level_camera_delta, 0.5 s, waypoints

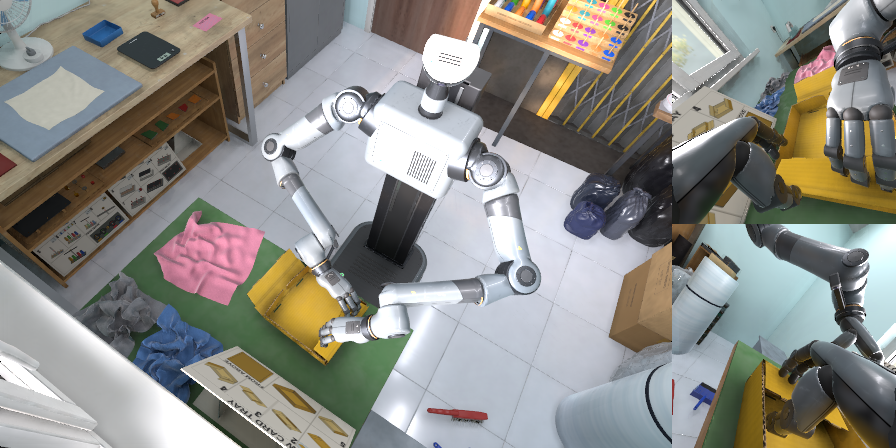R 133 1223 476, 30 88 -37, 56 -48 -67, 52, tips 17 12 124, 27 81 125, 6 81 125, -16 81 121. L 103 1165 365, -9 100 2, 100 9 -3, 57, tips 17 -16 124, 28 -96 126, 6 -83 124, -16 -87 121. Base. Camera 1274, 7 84 53, 100 -8 0

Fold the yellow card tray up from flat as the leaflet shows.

R500506501502500501499t500500500i500498500m500497500r500500500 L522503503500537515497t500504500i499515498m500501500r500505500 B500500500
